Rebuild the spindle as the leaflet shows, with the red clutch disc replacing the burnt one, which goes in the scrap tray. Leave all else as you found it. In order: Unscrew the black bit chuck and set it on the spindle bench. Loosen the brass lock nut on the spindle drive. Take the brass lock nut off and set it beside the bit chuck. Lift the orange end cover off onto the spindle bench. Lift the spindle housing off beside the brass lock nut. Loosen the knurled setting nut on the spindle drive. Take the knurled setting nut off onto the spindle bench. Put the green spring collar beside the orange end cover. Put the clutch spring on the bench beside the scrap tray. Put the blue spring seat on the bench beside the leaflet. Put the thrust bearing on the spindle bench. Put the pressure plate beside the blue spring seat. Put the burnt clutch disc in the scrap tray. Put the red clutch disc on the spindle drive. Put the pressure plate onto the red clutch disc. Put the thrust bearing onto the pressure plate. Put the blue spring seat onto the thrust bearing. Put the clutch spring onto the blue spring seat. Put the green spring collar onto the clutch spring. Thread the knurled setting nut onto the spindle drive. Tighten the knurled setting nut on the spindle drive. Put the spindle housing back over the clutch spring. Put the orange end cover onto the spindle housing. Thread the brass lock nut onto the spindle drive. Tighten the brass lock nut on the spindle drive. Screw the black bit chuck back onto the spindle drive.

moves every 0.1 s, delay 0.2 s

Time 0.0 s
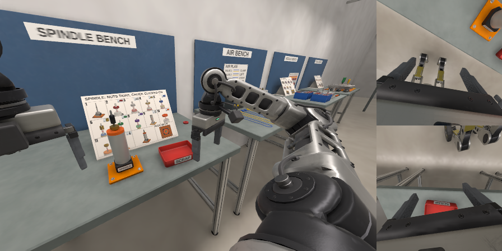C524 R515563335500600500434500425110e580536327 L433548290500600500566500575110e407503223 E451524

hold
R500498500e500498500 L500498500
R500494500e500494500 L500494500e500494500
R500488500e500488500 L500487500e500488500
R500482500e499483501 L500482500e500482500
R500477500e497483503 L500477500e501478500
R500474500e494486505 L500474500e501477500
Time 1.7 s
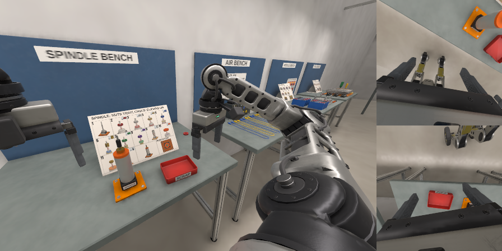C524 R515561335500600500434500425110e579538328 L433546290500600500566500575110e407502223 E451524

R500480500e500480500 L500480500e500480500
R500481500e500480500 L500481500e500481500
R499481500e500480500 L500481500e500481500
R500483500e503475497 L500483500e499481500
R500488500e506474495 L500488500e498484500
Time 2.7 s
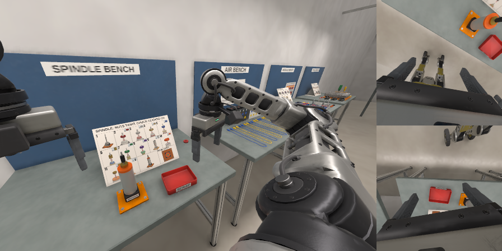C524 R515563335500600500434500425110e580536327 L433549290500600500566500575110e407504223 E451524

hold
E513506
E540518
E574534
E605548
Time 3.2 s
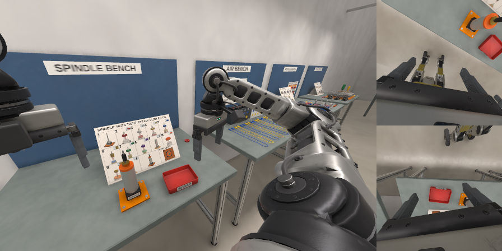C525 R520562335500600500430500429110e585536323 L437548293500600500570500572110e407503228 E454525

E624557
E628558
E616553
E589540
E553524
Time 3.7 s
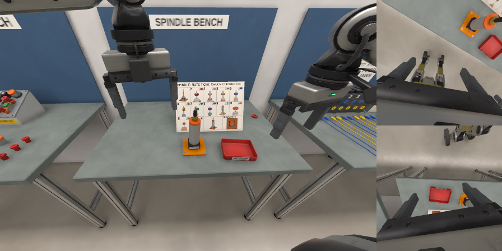C541 R579556304500600500402500482110e625529257 L487541318500600500598500519110e425496282 E489541

hold
hold
hold
hold
hold
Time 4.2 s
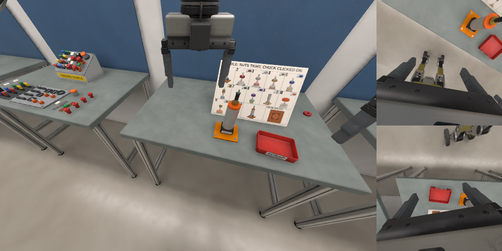C546 R591554289500600500400500500110e628528234 L503539319500600500600500500110e436494295 E500546

hold
B501500499
B505500490
B513500475
R501500500 B522499459
B529498446
L502500501 B533498437
B536498432
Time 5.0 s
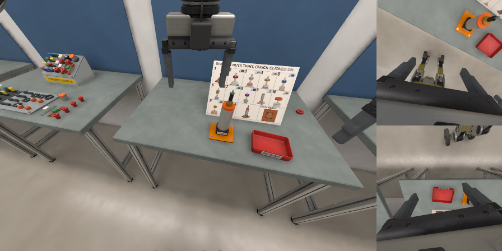C546 R591554288500600500400500500110e629527232 L503539319500600500600500500110e438494299 E500546

R501500499 B536498432
B534498436
B529498444
L500500499 B523499456
B515500471
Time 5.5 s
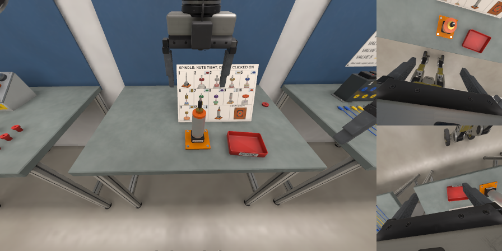C546 R592554288500600500400500500110e629526231 L504539319500600500600500500110e438494298 E500546

R499499500 L498500499 B506500487
R498499500
hold
hold
hold
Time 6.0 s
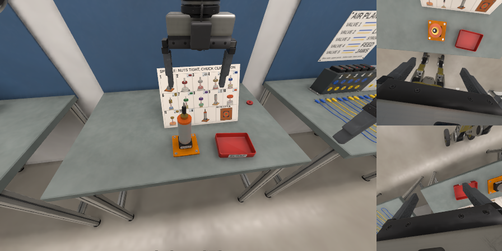C546 R591554289500600500400500500110e628528234 L503539319500600500600500500110e436494295 E500546

hold
R499500500
R496500502501500502500
R492501505501500505500
R487502507502501508500
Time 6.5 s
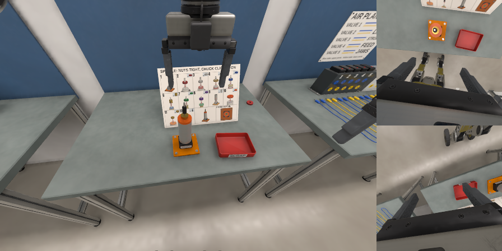C546 R591554289500600500400500500110e628528234 L503539319500600500600500500110e436494295 E500546

R482502509502501511500
R477500510503502513500
R473499513503502516500
R469496515504503519500
R465493518504504522500
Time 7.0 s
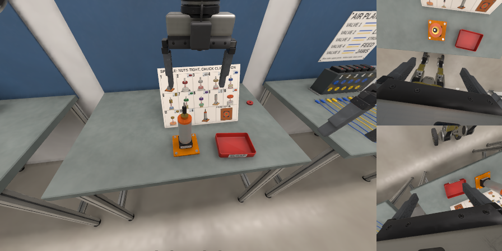C546 R582554293481598505402481502110e628530236 L503539319500600500600500500110e436494295 E500546

R463488519503505524500
R461483521503507527500e500504505
R461478524503509529500e501501503
R463472526502510531500e500502506
R466466529500511532500e499503507 Le500500499
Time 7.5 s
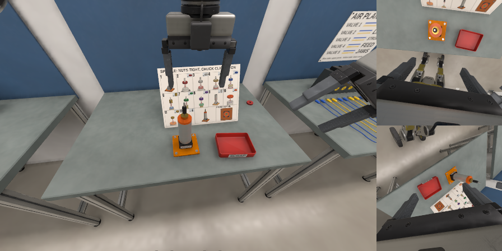C546 R562548303442580514420440508110e628533239 L503540319500600500600500500110e436494295 E500546

R471461532498513534500
R478457535497515535500
R487456538495517536500e499504508
R495456542493519536500e499502507
R505458546492520536500e498503509
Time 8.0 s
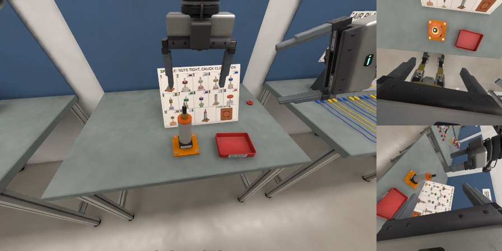C546 R546528320411533531473407524110e627536244 L503539319500600500600500500110e436494295 E500546

R515463549490521536500e498503510
R524470551488522535500e497505511
R530477551487522534500e497503512
R532483551487522533500e496504514
R534492550485523531500
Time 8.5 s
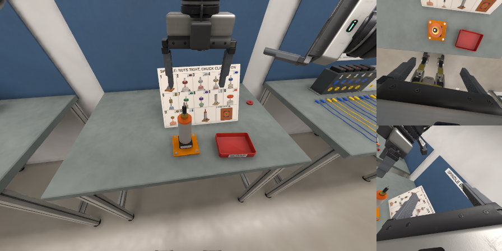C546 R553509346423485563546420538110e626537250 L503539319500600500600500500110e436494295 E500546

R535503548483522529500
R535514543482522526500e494501517
R533525538480522522500e492502519
R529536533477521519500
R525540526477519516500
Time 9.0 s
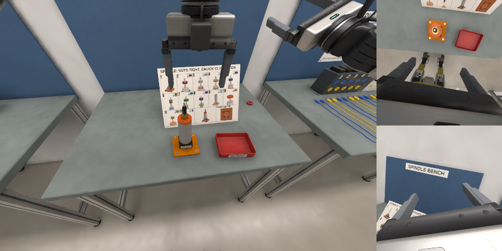C546 R571510371467479592591468526110e622538260 L503539319500600500600500500110e436494295 E500546

R521544519477518514500
R517545512477517511500
R513545505477515509500e493493514
R509542499477513507500e494491512
R508538495479512505500e493495512
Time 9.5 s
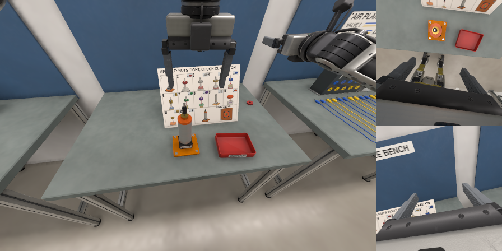C546 R583533382501517599600500499110e618537268 L503540319500600500600500500110e436494295 E500546

R505535493481511503500e494496510
R504531491482509502500e494494510
R502525490484508502500e495495508
R502520489487506501500e496497506
R501516490489505501500e496497506
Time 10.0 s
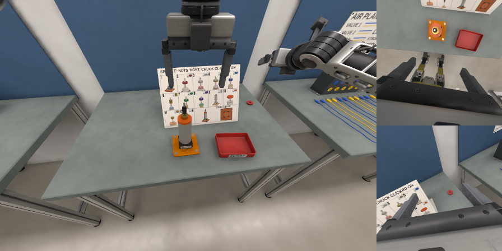C546 R586552379517551584597503478110e615534273 L503539319500600500600500500110e436494295 E500546

R501512492492504501500e498497503
R501508495495502500500
R500504497497501500500
R500501499
hold
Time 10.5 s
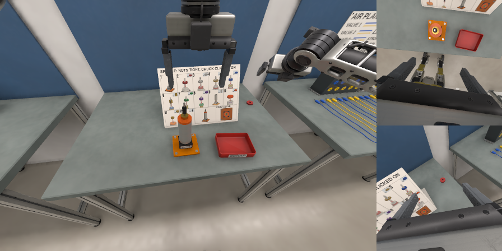C546 R586559375522564574596500471110e614533275 L503540319500600500600500500110e436494295 E500546

hold
L497502506500507500460
L494504513500514500460
L493507516500521500460
L492508517500527500461
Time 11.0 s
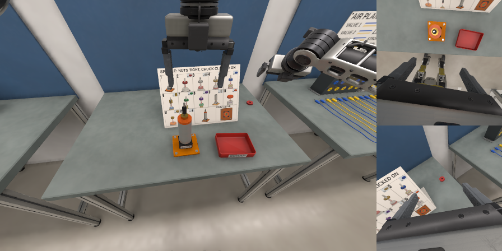C546 R586559374522564573596500470110e614533275 L502540322500600500599500490077e435496296 E500546

L491509517500530500500
L491510517500531500500
L492512517500531500500
L493513516500530500500e499510504
L494514514501530500500e498509503
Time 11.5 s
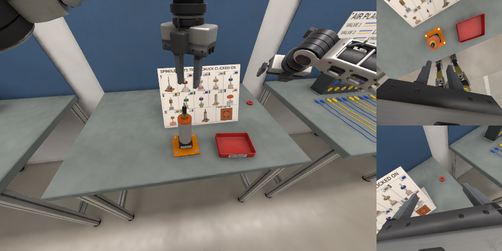C546 R586559374522564573596500470110e614533275 L498546331500600500580499440038e434503299 E500546

L495515512501531500500e498511504
L496517509500531500500e498512504
L496519507500530500500
L497518505500527500500
L499516503500524500500
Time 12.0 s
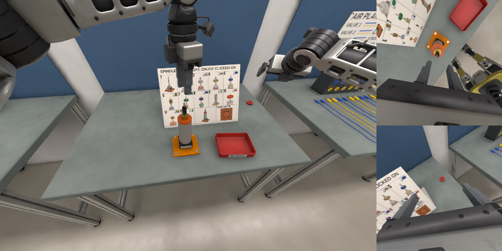C546 R586559374522564573596500470110e614533275 L495554337500600500534500406038e433509301 E500546

L500514501501514500500
L500511500
L500508500500500500500
L500505500
hold
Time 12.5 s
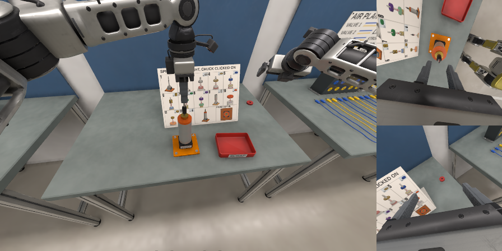C546 R586559374522564573596500470110e614533275 L495561338500600500513500401038e432514303 E500546

hold
hold
L501515500
L501530501
L501534501e498513502
L500527500
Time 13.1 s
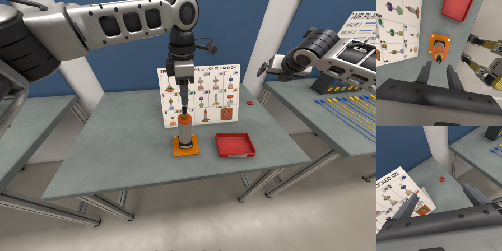C546 R586559375522564573596500470110e614533275 L495566338500600500513500401038e432518303 E500546

R500500500 L500516499
L500507500
hold
hold
L501500500500500500469
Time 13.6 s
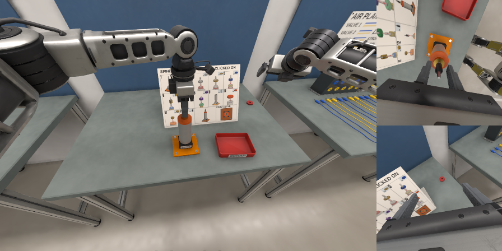C546 R586559375522564573596500470110e614533275 L495576338500600500513500401038e431521304 E500546

hold
L500500500
hold
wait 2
L500491499500503500500
L498483499500505500500
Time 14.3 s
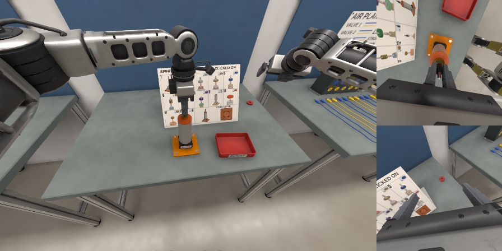C546 R586559375522564573596500470110e614533275 L495576338500600500513500401015e431521304 E500546

L493482497500507500500
L486491496500509500500
L475507495500513500500
L468523493500516500500
L466534490499517501500e468514492
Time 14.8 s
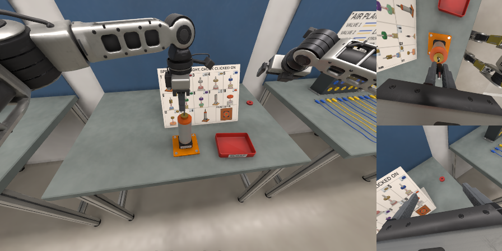C546 R586559375522564573596500470110e614533275 L491571337500600500500500400015e425519302 E500546

L467538490500518501500
L469540491500519500500
L471540493500519500500
L472542494500518500500
L472544494500518500500
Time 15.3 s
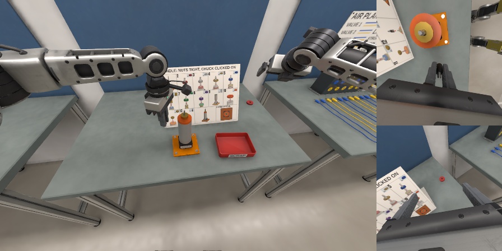C546 R586559375522564573596500470110e614533275 L473590332500600500467500406015e409529297 E500546

L473546493500519500500e481517488
L475546493500519500500
L480545494500518500500
L485543495500516500500
L492534497500511501500
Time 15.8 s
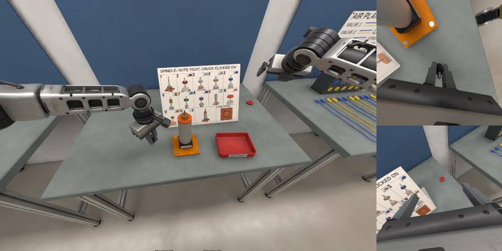C546 R586558375522564573596500470110e614533275 L459614328500600500436500423015e400539291 E500546

L498523499500505500500
L500512500500502500500
L500506500501501500519
L500502501501500500500
hold
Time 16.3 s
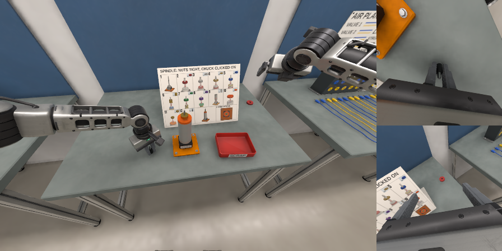C546 R586558375522564573596500470110e614533275 L456628327500600500426500433015e401544291 E500546

hold
hold
hold
L500492501500503500517
L500482501500507500500
L501472499500512500500e496482500
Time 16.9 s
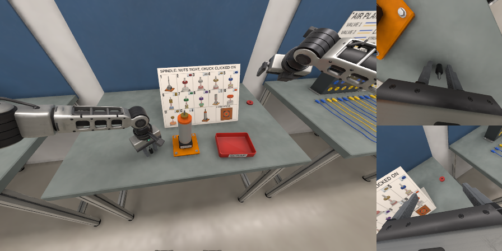C546 R586558375522564573596500470110e614533275 L456627328500600500425500434046e400544291 E500546

L502465498500518500500
L508457501500524500500
L516452504500527500500
L523451507500529500500
L527453508499530500500
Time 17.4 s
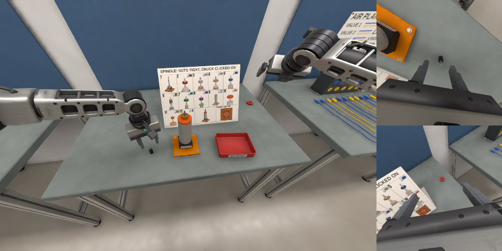C546 R586559375522564573596500470110e614533275 L460607328500600501406500466051e400534292 E500546

L531454509499529500500e526478515
L534455510500529500500e528478514
L536458509500529500500e531480513
L538461509500529500500
L539465510500528500500
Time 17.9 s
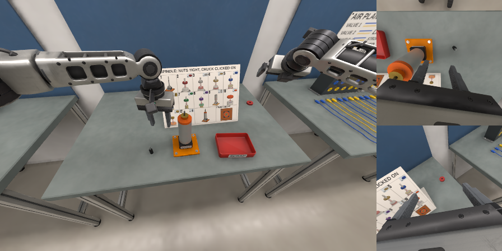C546 R586559375523564573596500470110e614533275 L477582333500600500402500520051e413523299 E500546

L538472511500527500500
L531489509500523500500
L522507506501518500500
L511525503501515500500
L503533501500514500500e502513502
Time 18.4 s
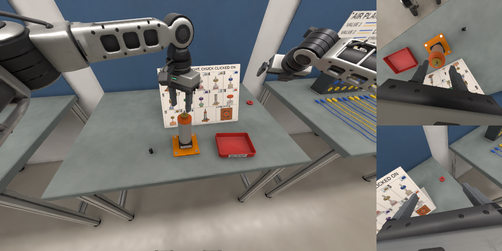C546 R586559375522564573596500470110e614533275 L494572338500600500421500562051e431520304 E500546

L500523501500509499500e499508501
L500509500500503499466e498503500
Le499501500
L499500500
hold
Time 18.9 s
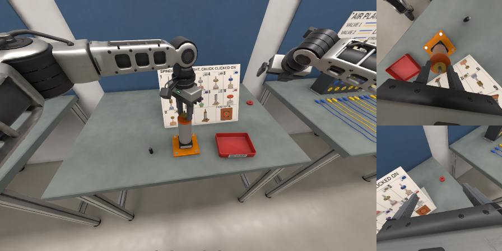C546 R586559375522564573596500470110e614533275 L495582338500600500430500572028e431524304 E500546

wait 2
L500500500500477500500
L500500500500455500500
L500500500500447500500
L501500500500447500500e502496500
L501500500500446500500
